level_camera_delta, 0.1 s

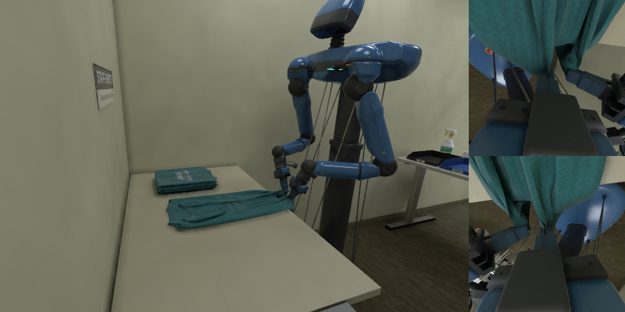R 301 543 1253, 16 87 -46, -30 49 82, 4. L 325 545 1188, -16 87 46, -30 -48 82, 3. Base. Camera 571, 1 27 96, 100 -3 0

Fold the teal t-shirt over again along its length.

R494500512500500500502 L494503512500500500502 B500500500
